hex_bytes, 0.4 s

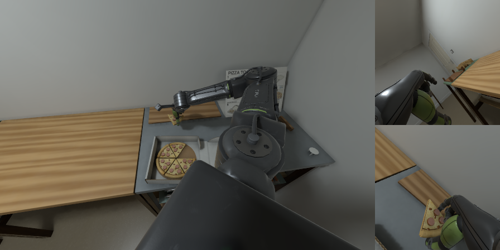R -64 525 544, 0 100 0, -25 0 97, 45, tips 15 5 124, 15 87 125, 7 44 68, -10 41 60, -22 40 54. L -519 440 -79, -68 71 21, 67 71 -22, 57, tips 15 2 125, 15 -96 126, 6 -44 74, -10 -40 66, -21 -39 60. Base. Head -57 47. Camera 1443, 0 73 68, 100 0 0

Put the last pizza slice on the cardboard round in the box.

76B59B7F880481146FB1880B81D7FE8037EC7FE8008007F480080080080080080080080080080080080068C800800800800800800800800800800800800800800800800800800800800
